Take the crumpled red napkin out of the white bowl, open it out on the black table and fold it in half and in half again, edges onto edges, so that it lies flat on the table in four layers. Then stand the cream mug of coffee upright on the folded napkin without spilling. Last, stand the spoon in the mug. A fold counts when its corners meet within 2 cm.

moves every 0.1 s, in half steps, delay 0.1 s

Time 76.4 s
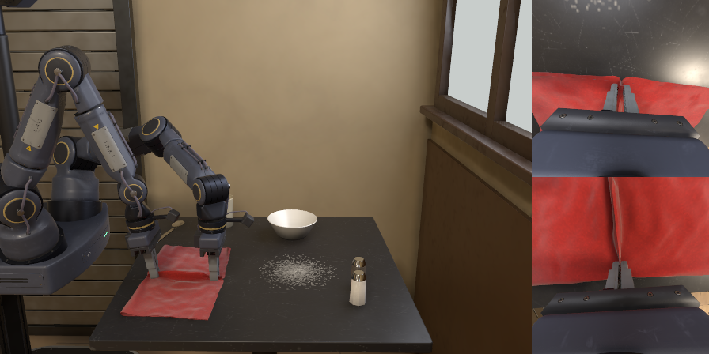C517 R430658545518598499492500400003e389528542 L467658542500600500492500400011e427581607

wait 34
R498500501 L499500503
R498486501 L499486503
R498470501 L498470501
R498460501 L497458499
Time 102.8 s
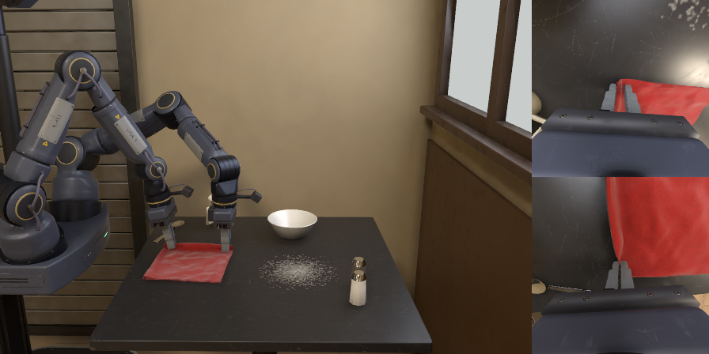C517 R434656586519598498491500400003e386532570 L473657582500600500491500400015e430568642

L527500498
L516502499
L504504500
L499504498
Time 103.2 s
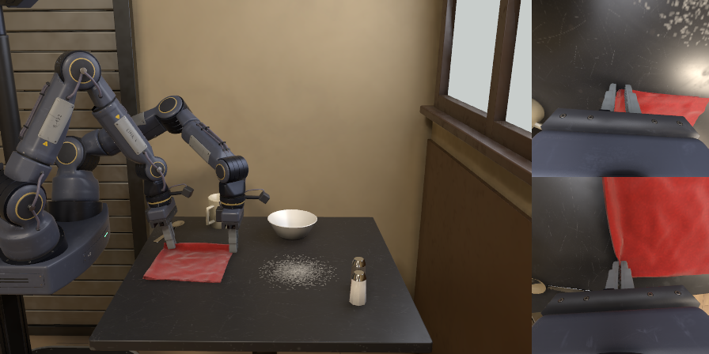C517 R434656586519598498491500400003e386532570 L477657582500600500490500400015e432571640

hold
hold
L498498501500500500492
L498498501500500500492
L497498499500500500492
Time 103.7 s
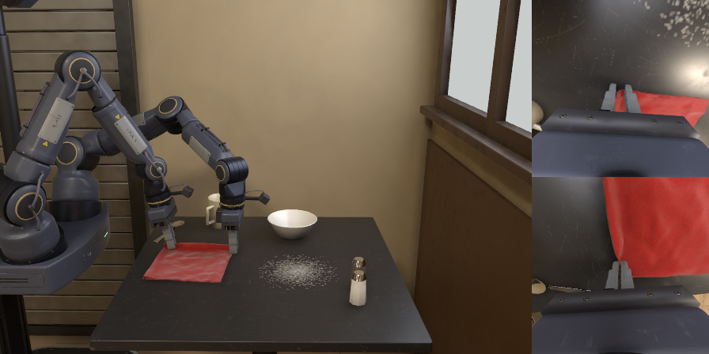C517 R434656586519598498491500400003e386532570 L478658582500600500490500400015e432572639

hold
L497500499502500499495
hold
L500498500500500500500
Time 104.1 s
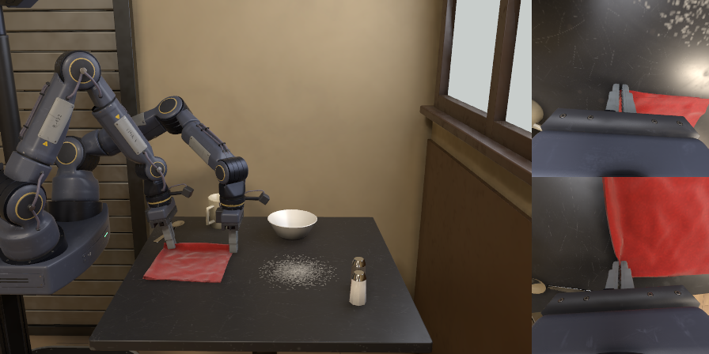C517 R434656586519598498491500400003e386532570 L477658582500600500490500400005e432572639

L500498500
hold
hold
L497496499
R500486500 L497482499
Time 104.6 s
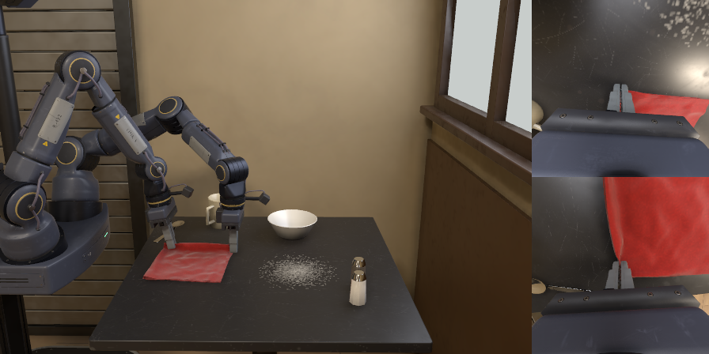C517 R434656586519598498491500400003e386532570 L478658582500600500490500400002e432572639

R500472500 L498468501
R498466501 L498462501
R497472499 L497466499
R499482498 L499478498
